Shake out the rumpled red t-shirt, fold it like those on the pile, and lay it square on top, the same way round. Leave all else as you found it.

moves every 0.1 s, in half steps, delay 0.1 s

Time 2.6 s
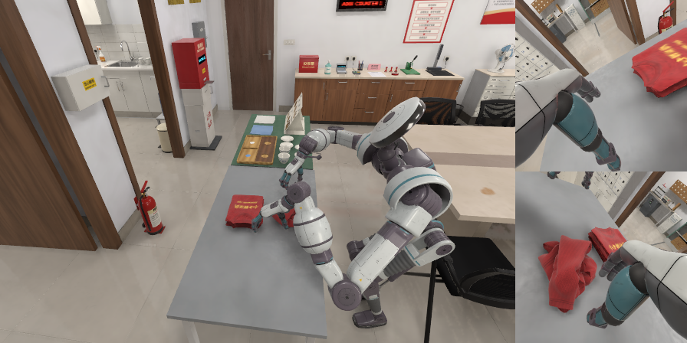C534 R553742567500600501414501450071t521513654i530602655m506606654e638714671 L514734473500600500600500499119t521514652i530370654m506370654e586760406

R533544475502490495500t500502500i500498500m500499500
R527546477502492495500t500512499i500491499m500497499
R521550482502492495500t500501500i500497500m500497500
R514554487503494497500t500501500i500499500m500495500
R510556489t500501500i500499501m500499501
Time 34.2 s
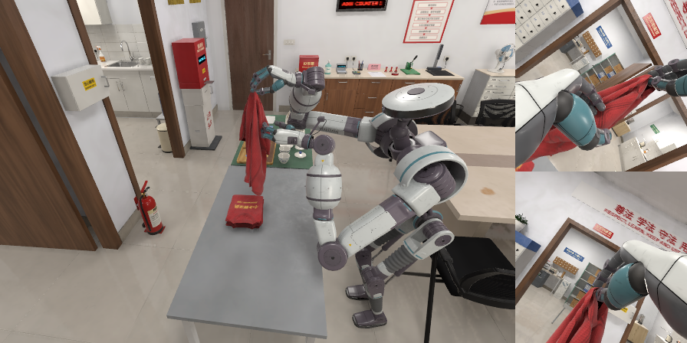C534 R501589526418557497443418499000t520554651i531571655m505569654e563656614 L518626520454497589589500546040t521472653i529412654m506411654e575729429

hold
hold
hold
hold
hold
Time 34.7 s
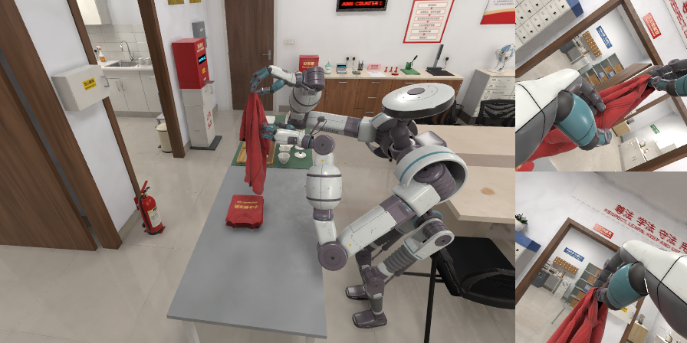C534 R501589526418557497443418499000t520554651i531571655m505569654e563656614 L518626520454497589589500546040t521472653i529412654m506411654e575729429

hold
hold
hold
L504500494
L505500488
L507500482
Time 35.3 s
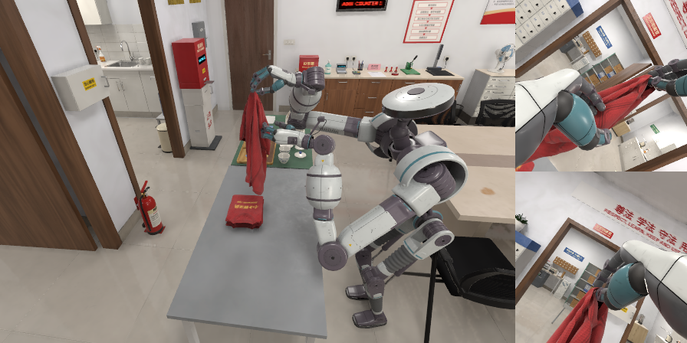C534 R501589526418557497443418499000t520554651i531571655m505569654e563656614 L518626520454497589589500546040t521472653i529412654m506411654e575729429

L507500478
L505500480
L503500484
L501500490
L500500496
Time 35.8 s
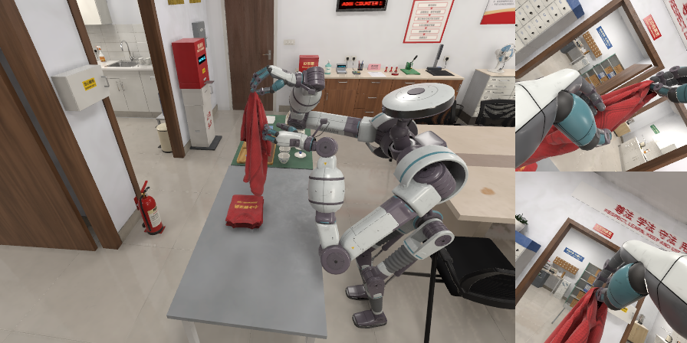C534 R502589525418557497443418498000t520554651i531571655m505569654e563656614 L519626515454497589589500546040t521472653i529412654m506411654e576730426

L492500503e498496496
L486500507e496494500
L485500509e496496504
L485500511e497498508
L485502511e497498510
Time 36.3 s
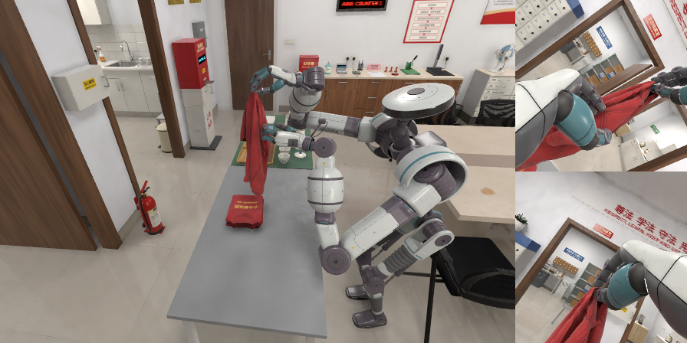C534 R501589526418557497443418499000t520554651i531571655m505569654e563656614 L517626516454497589589500546040t521472653i529412654m506411654e576729425

L489500513e497498510
L491500515e495498512
L491500515e495496514
L493502513e497498512
L497498510e497498510
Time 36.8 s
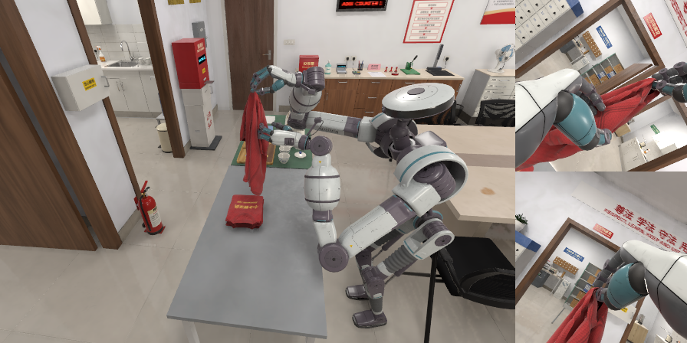C534 R502589526418557497443418499000t520554651i531571655m505569654e563656614 L514626519454497589589500546040t521472653i529412654m506411654e575729428

L498500506e498498506
Le500500502
hold
hold
hold
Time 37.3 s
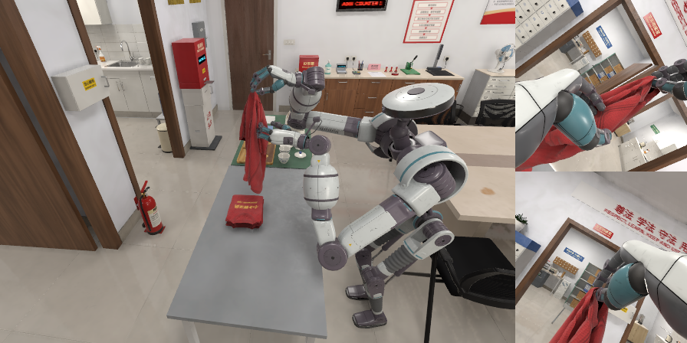C534 R501589526418557497443418499000t520554651i531571655m505569654e563656614 L513626521454497589589500546040t521472653i529412654m506411654e574728429

hold
hold
hold
hold
hold
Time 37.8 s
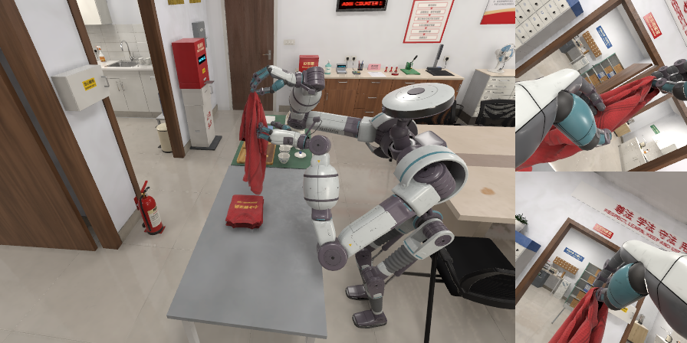C534 R501589526418557497443418499000t520554651i531571655m505569654e563656614 L513626521454497589589500546040t521472653i529412654m506411654e574728429

hold
hold
hold
hold
hold
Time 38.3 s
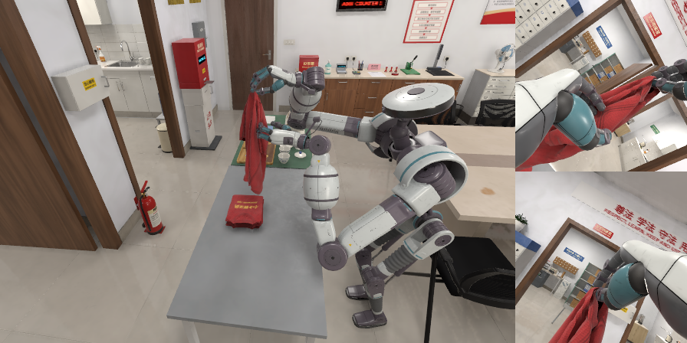C534 R501589526418557497443418499000t520554651i531571655m505569654e563656614 L513626520454497589589500546040t521472653i529412654m506411654e574728429

hold
hold
Re505492510 L505500490500498500500t500502500i500499500m500499500
L511500477500494500500t500503500i500498500m500498500
R500496500e505490510 L518502465500492498500
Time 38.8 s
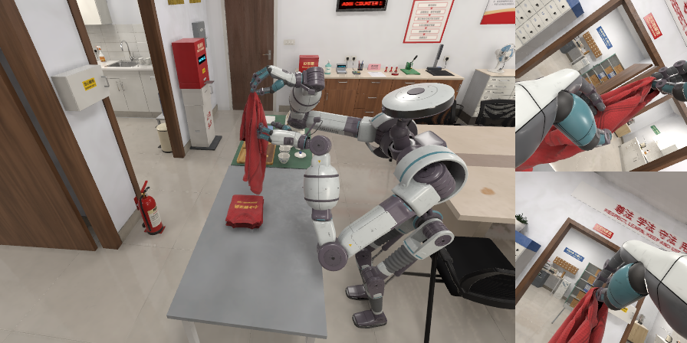C534 R501589526418557497443418498000t520554651i531571655m505569654e563656615 L514626519453497588588500547041t521472653i529411654m506411654e575728429

R498494498500498500500 L521502459498492498500t500502500i500498500m500498500
R496492500 L521502457498492500500t500502500i500498500m500498500e508500471
R496490500 L517502459498490500500t500502500e508500473
R496488500500500502500 L514504465500490498500t500503500i500498500m500498500e507500480
R496486500 L512502469500490498500e505500486
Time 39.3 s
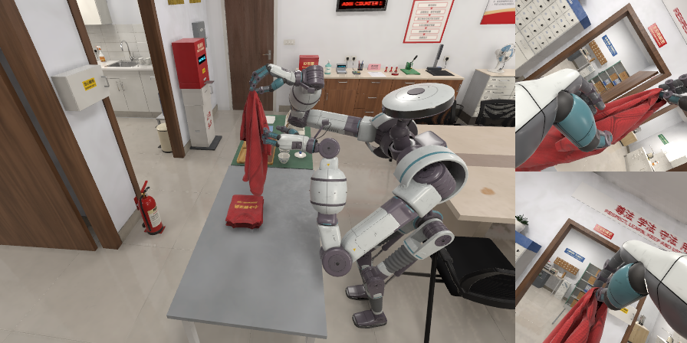C534 R501587525418557496443418498000t520554651i531571655m505569654e564654616 L519627508446498584584500554047t521476653i530408654m506408654e577729423

R494486500 L510504475498490500500t500504500i500496500m500496500
R492480501500500502500 L509504479498488500500t500502500i500498500m500498500
R492476499 L507506482498486498500t500504500i500496500m500496500
R490470499 L507508484498486498500t500502500i500499500m500499500
R488462501 L505508488498486500500t500505500i500496500m500496500
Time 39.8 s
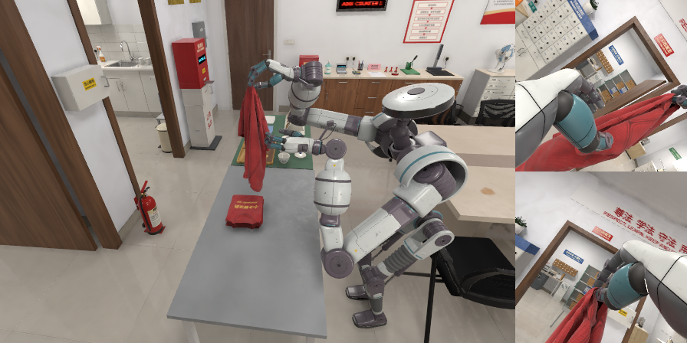C534 R499582525417556496445417498000t520554651i531571655m505569654e563651615 L521628502438499578578500562055t521480653i530404654m506404654e578730421

R486456501500500502500 L505508488500486500500t500501500i500499500m500499500
R486450501e495472486 L505508490500484498500t500504500i500496500m500496500
R486448501e493474482 L506510494500486498500t500501500i500499500m500499500
R488456501500500502500 L504508498498488500500t500504500i500495500m500496500
R488468501 L500506498498492500500t501506500i500493500m500494500
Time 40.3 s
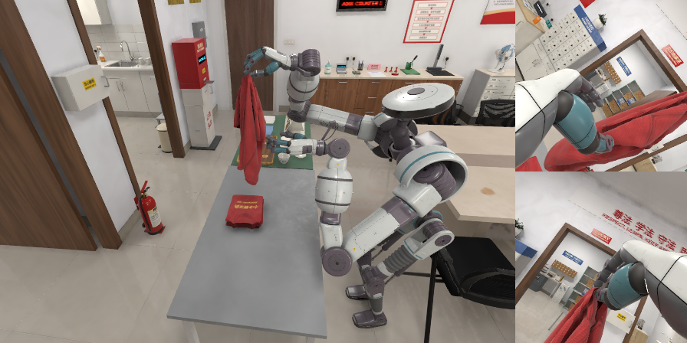C534 R495570526417555497445417498000t520554651i531571655m505569654e562643611 L522631499428500570570500572063t521484653i530401654m506400654e577730424

R494480500 L500502500500496500500m500494500
hold
Lt500502500
hold
hold
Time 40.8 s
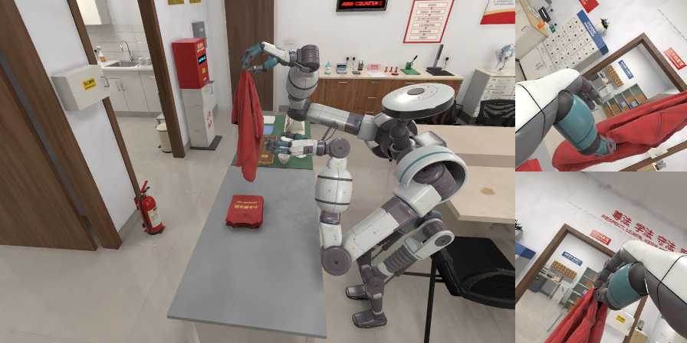C534 R494567525416555497445416498000t520554651i531571655m505569654e562641610 L522631499426500568568500574075t522489653i530394654m506394654e577730425

hold
hold
hold
hold
hold
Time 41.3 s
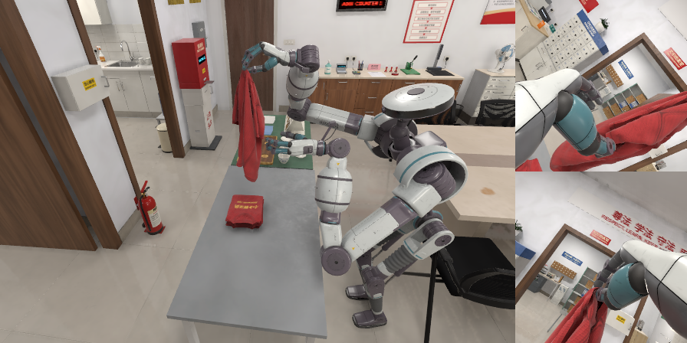C534 R494567525416554497446416498000t520554651i531571655m505569654e562641610 L522631499426500568568500574075t521490653i530394654m506394654e577730425

hold
hold
hold
hold
hold
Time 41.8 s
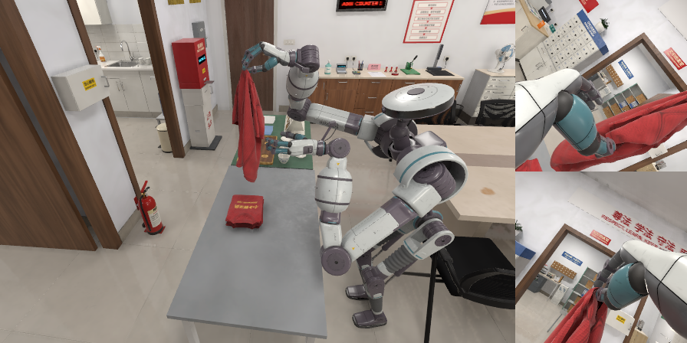C534 R494567525416554497446416498000t520554651i531571655m505569654e562641610 L522631499426500568568500574075t521490653i530394654m506394654e577730425

hold
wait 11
L494500506e498494500
L487500513t500499500i500501500m500501500e496492504
L479500519
L476502526t500498500i500502500m500502500
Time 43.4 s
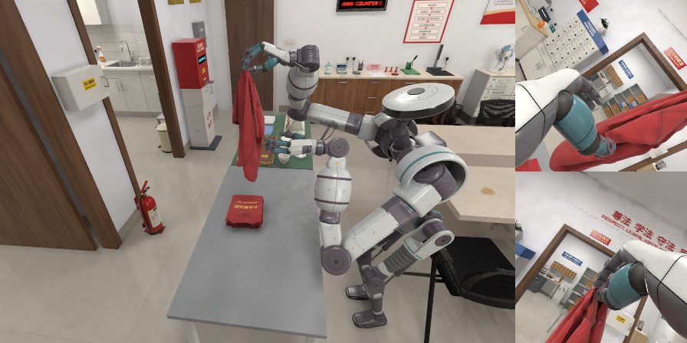C534 R494567525416554497446416498000t520554651i531571655m505569654e562640610 L521631500426500568568500574075t521490653i530394654m506394654e577730425

L474502530
L474502528t500498500i500502500
L474502528t500497500i500502500e491494515
L474502526t500492500i500505500m500502500
R500500500 L472504526t500498500i500502500m500501500
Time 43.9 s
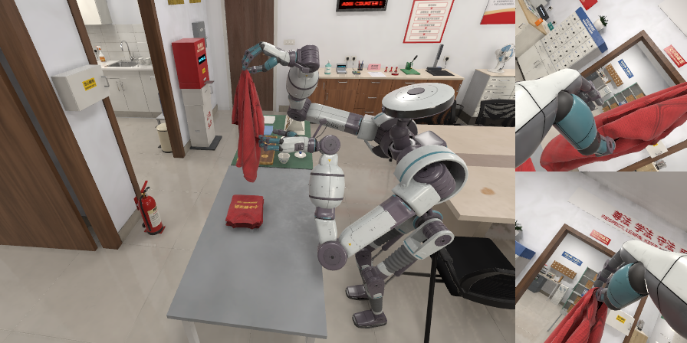C534 R494567526416554497446416498000t520554651i531571655m505569654e562641610 L514631507426500568568500574071t522487653i530397654m506396654e575729430

L474504526t500494500i500504500m500503500
L477502522t500502500i500499500m500501500
L485500515
L493500509
hold
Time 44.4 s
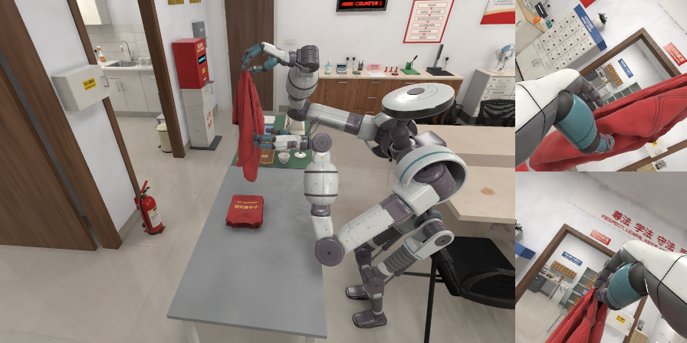C534 R494567526416554497446416498000t520554651i531571655m505569654e562641610 L507632513426500568568500574064t522484653i530399654m506398655e573728434

hold
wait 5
L498500500t500497500i500503500m500503500
L496500502t500495500i500505500m500507500
L496500504i500505500m500505500
L496500504t500495500i500506500m500506500e496494498
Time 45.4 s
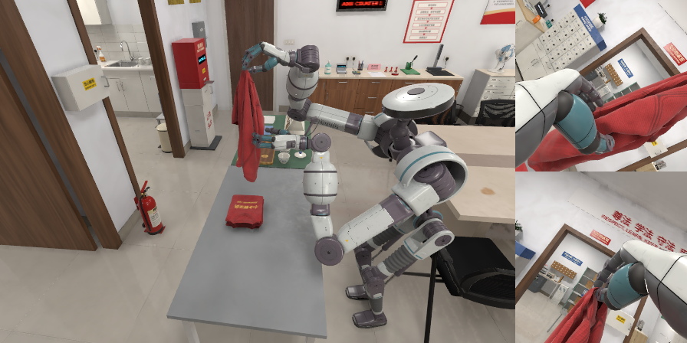C534 R494567526416554497446416498000t520554651i531571655m505569654e562641610 L507632513426500568568500574061t522483653i530401654m506401655e573728435

L494500504t500493500i500507500m500505500e496494498
L494500504t500490500m500505500e498496500
Lt500497500i500504500m500505500
Lt500497500i500504500m500505500
Lt500498500i500504500m500505500
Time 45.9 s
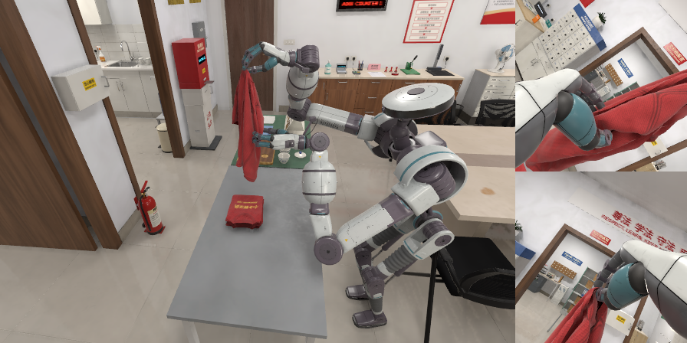C534 R494567526416554497446416498000t520554651i531571655m505569654e562641610 L506632514426500568568500574043t522473653i530410654m506409655e573728435

Li500504500m500505500
Lt500495500i500505500m500506500
Lt500493500i500507500m500505500
Lt500490500i500510500m500506500
Lt500489500i500511500m500505500
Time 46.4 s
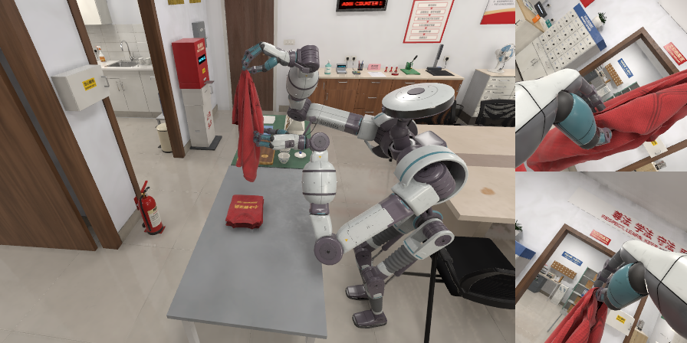C534 R494567526416554497446416498000t520554651i531571655m505569654e562641610 L506632514426500568568500574031t522469653i529417654m506418655e573728435

Lt499497500i500504500m500505500
Lt499497500i500504500m500505500
Lt500497500i500505500m500505500
Lt500496500i500505500m500505500
Lt500495500i500505500m500505500
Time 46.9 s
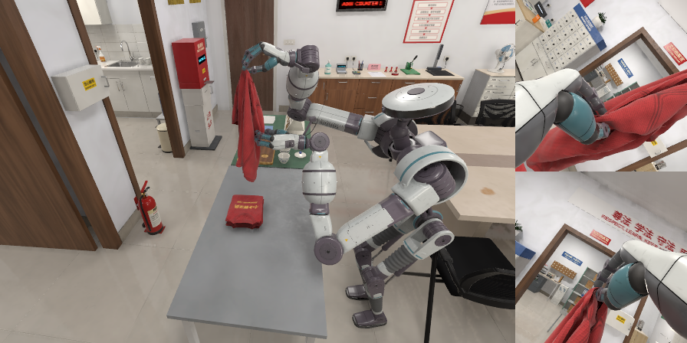C534 R494567526416554497446416498000t520554651i531571655m505569654e562641610 L506632514426500568568500574013t521460653i529427655m506426655e573728435

Lt500495500i500505500m500505500
Lt500495500i500505500m500506500
Lt500495500i500506500m500506500
Lt500494500i500507500m500506500
Lt500493499m500506499
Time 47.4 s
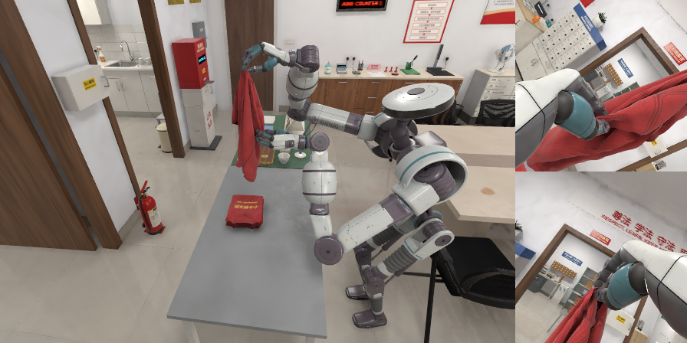C534 R494567526416554497446416498000t520554651i531571655m505569654e562641610 L506632514426500568568500574001t522455654i530433656m506433655e573728435

Lt501489497i500509497m500504498
Lt502474491i499517493m501509496
Lt504463484i498525489m501512494
Lt504460482i498526488m501512494
hold
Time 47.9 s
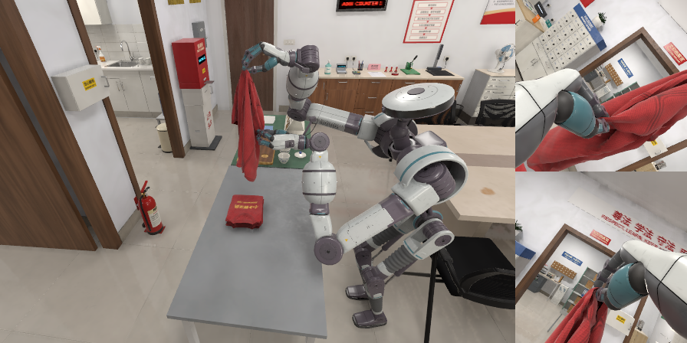C534 R494567526416554497446416498000t520554651i531571655m505569654e562641610 L506632514426500568568500574000t521455655i530437655m506439654e573728435

hold
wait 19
L501496492498502498500
L503490482496504498500
L504484468494504496500
L505482460494506494500
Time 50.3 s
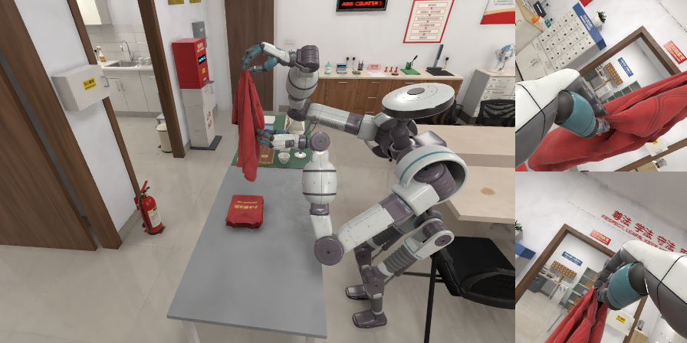C534 R494567526416554497446416498000t520554651i531571655m505569654e562641610 L506631513427501569569501573000t522454654i531436655m506440654e572727433

L505478456493508492500e491474458
L505478456492508495500e491472454
L505478458492508495500e493472458
L505482460491506493500e494476462
L504482466494506494500e496478470
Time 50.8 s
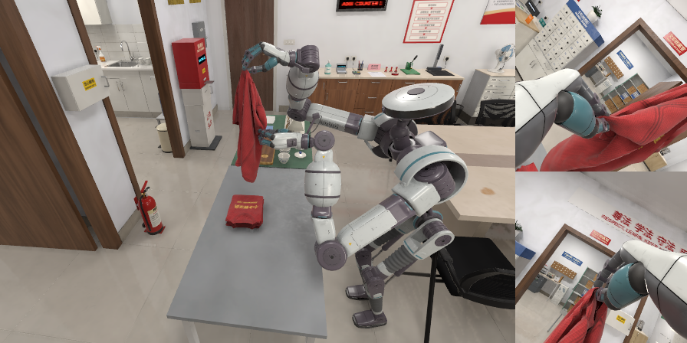C534 R494567525416555497446416498000t520554651i531571655m505569654e562641610 L508627502432510573573501568000t522454654i531436655m506440654e571721423

L502490476496504496500e498486476
L501496488t504461483
hold
hold
hold
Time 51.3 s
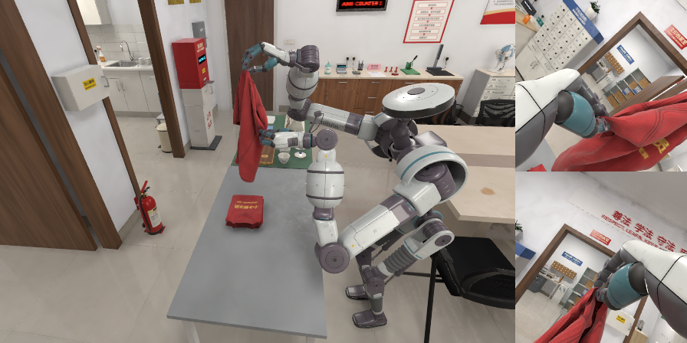C534 R494567525416554497446416498000t520554651i531571655m505569654e562641610 L509624497434514574575501566000t522454654i531436655m506440654e570718418

hold
hold
hold
hold
hold
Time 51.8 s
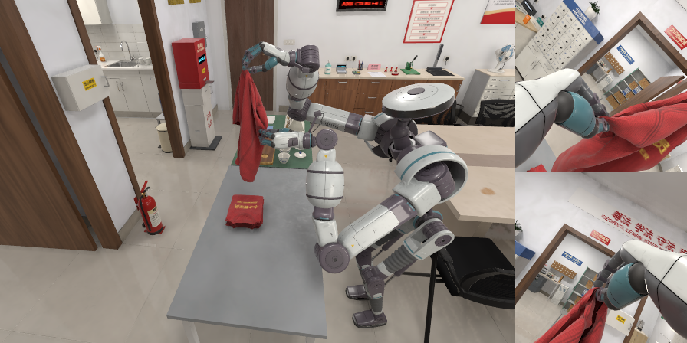C534 R494567526416554497446416498000t520554651i531571655m505569654e562641610 L509624497434514574575501566000t522454654i531436655m506440654e570718418

hold
hold
hold
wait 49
R506506504500498500500 L502498494494502500500
R511512507500496498500 L505498488488502503500
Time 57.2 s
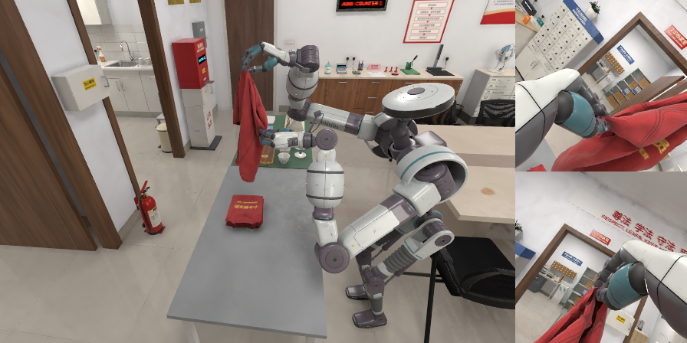C534 R494567526416554497446416497000t520554651i531571655m505569654e562641610 L509624497434514574575502566000t522454654i531436655m506440654e570718418

R517522513500496496500 L509496481480502505500
R523528517500494496500 L511494479476502508500
R525530518500494496500 L510492475474502508500
R523530517500494496500e512528527 L511494477472502506500
R523530515500494496500e512528525 L511496477472502506500
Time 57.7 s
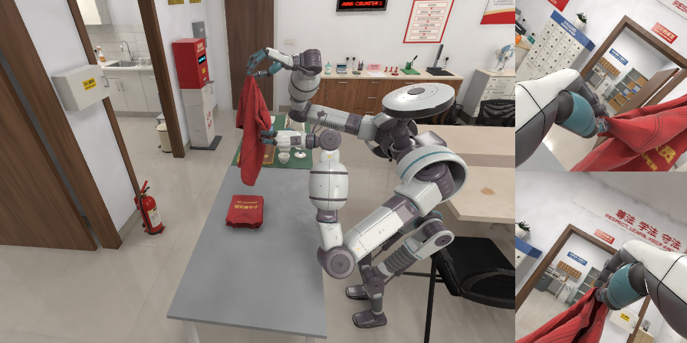C534 R499574529418557493444418495000t520554651i531571655m505569654e564645616 L511624491434525571575518563000t522454654i531436655m506440654e571713409

R521532515500492496500e514528525 L511496477472504508500
R521534517500494494500e514526525 L511496479472504508500
R523534517502494494500 L511496481472502506500
R521534517502494496500 L511496483474502506500e509468455
R521532515500492496500 L511496485474502508500
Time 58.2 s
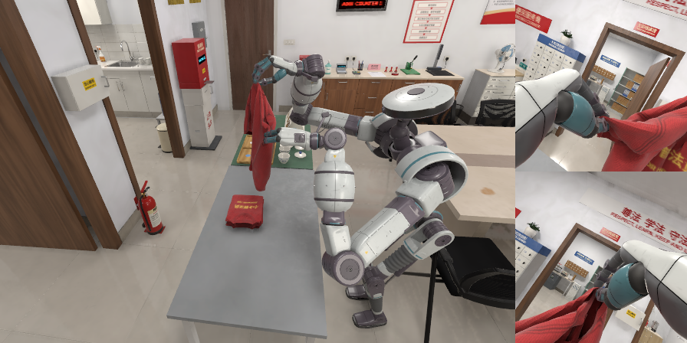C534 R505582533420559488441420491000t520554651i531571655m505569654e568652623 L513623486434539564575537555000t522454654i531436655m506440654e573705397

R521534513500494494500 L511498485472504508500
R521534511500494496500 L509498487472504506500
R519534511502494496500 L509496485474506506500
R517536513502494496500 L509498487474508506500
R517534513500494494500e517528521 L507498489474510506500
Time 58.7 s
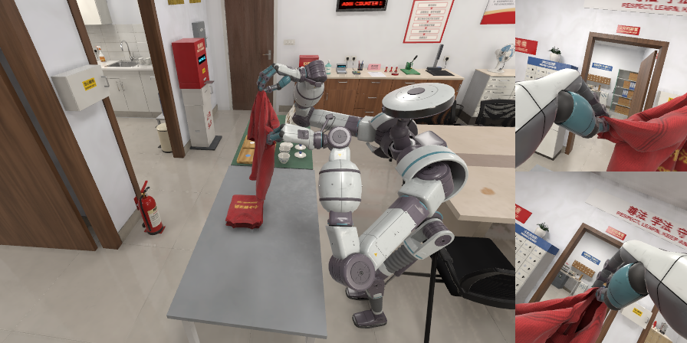C534 R510591536423562484440421487000t520554651i531571655m505569654e573659630 L516623482434549556574553541000t522454654i531436656m506440654e577698387

R517536511500494494500 L507498489474510506500
R517536509502494496500 L509498489474510506500
R519536511502494496500 L509498489474510508500
R519536511502494496500 L509498491476510508500e520474463
R517538511502494496500 L509500491476510506500
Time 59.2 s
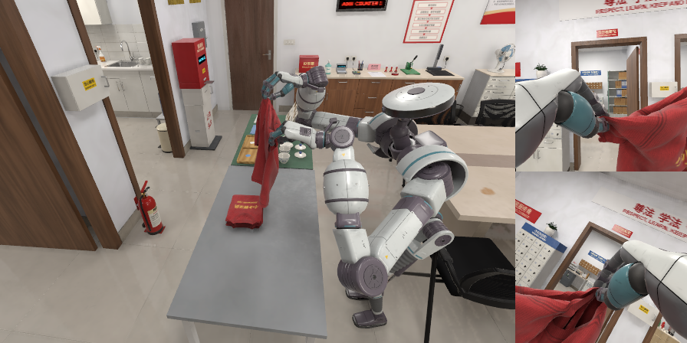C534 R515601539426565480438424483000t520554651i531571655m505569654e578666636 L518623479435558549573565521000t522454654i531436656m506440654e581692378

R515538509502494494500 L507500491474510506500
R517536509500494494500 L507498491474510506500
R517538509500494496500 L507500491474510506500
R515540509502494496500 L510500493474510506500
R515540509502496496500 L508500495474510506500
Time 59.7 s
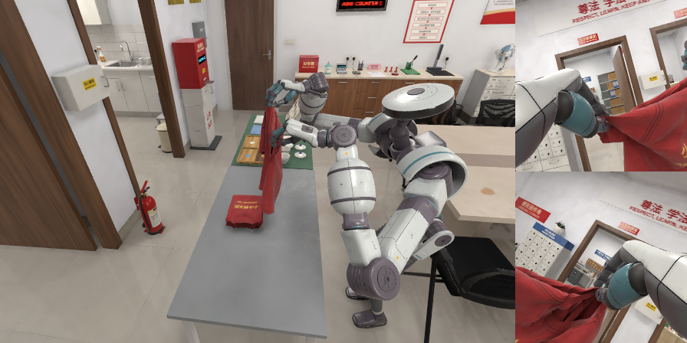C534 R519611541430567477436426479000t521554651i531571655m505569654e584672643 L520623477436565540571571499000t522454654i531435656m506440654e586685370

R515540509500496496500 L508502497474510506500
R515542509500494494500 L508502497476510506500
R514538507502494496500e529526518 L508500497476510506500
R512532505502494496500 L506502498480508505500
R508524503 L504500498484506505500
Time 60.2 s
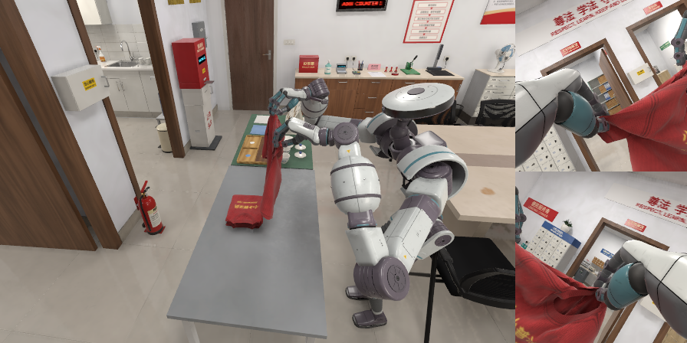C534 R523621543433570475435428476000t521554651i531571655m505569654e592678649 L522624476435570530566571477000t523454654i531435656m506441654e589679365

R502514502 L502502500
R500504500
hold
R500500500
hold
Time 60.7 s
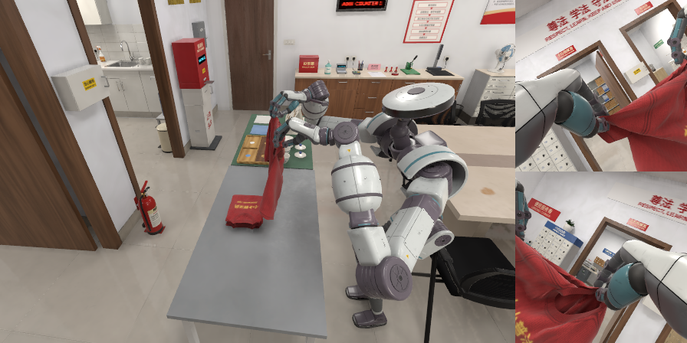C534 R524624544434570474434429475000t521554651i531571655m505569654e595680650 L523624476435570528565571472000t523454654i531435656m506441654e590677364

hold
hold
hold
hold
hold
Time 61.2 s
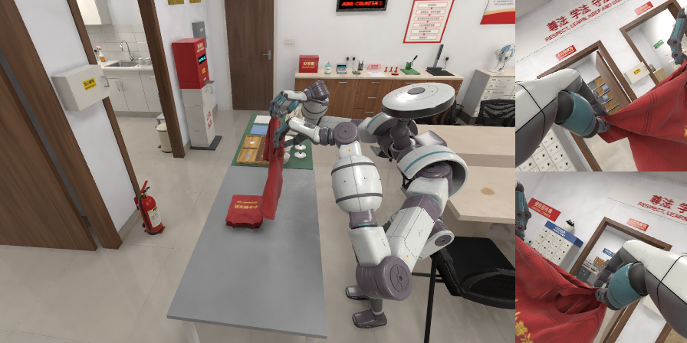C534 R524624544434571474434429475000t521554651i531571655m505569654e595680650 L523624476435570528565571472000t523454654i531435656m506441654e590677364

hold
hold
hold
hold
hold
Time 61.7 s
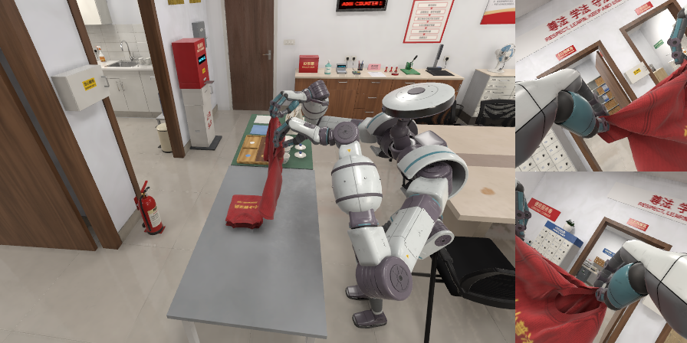C534 R524624544434571474434429475000t521554651i531571655m505569654e595680650 L523624476435570528565571472000t523454654i531435656m506441654e590677364

hold
hold
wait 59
B500501500
B501504499
B501508498
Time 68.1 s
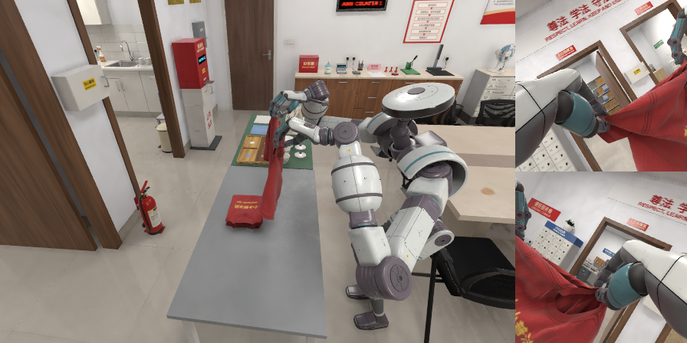C534 R524624544434571474434429475000t521554651i531571655m505569654e595680650 L523624476435570528565571472000t522454654i531436656m506441654e590677364

B502512497
B503517496
B504521495
B504524494
B504527493
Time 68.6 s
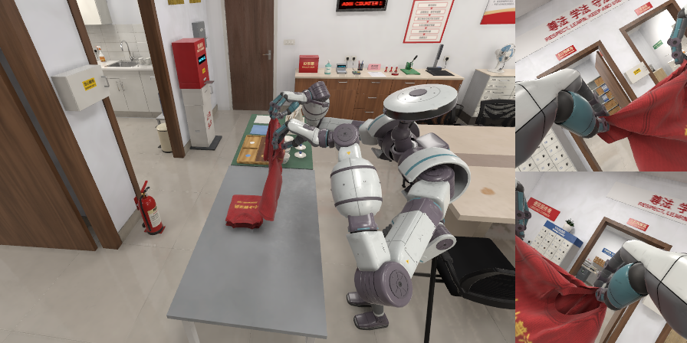C534 R523624539434570475434429476000t521554651i531571655m505569654e595680644 L521624471435570528564571472000t522454654i531436656m506441654e586677358

B505530493
B506533492
B506535491
B507537491
B507538491
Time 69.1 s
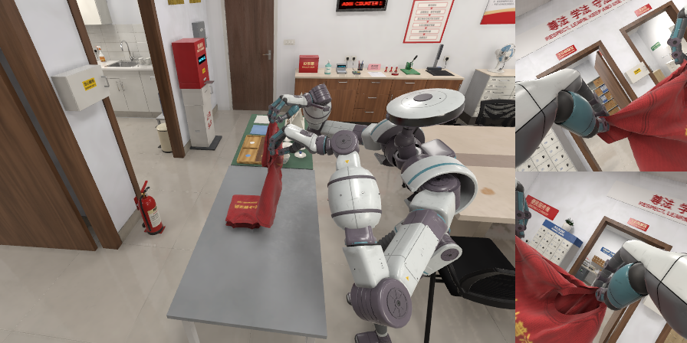C534 R521624527433570477433429478000t521554651i531571655m505569654e596680631 L517624460436570530564571470000t522454654i531436655m506441654e579677345

B507539490
B507540490
B507540490
B507540490
B507539490
